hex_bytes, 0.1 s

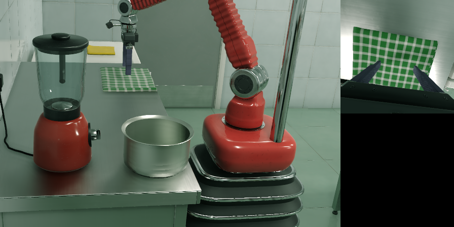R -151 642 2066, 0 100 0, -19 0 98, 118. Camera 693, 3 38 92, 100 -7 0

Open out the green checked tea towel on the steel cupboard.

8009107C07FC8077FF5FC
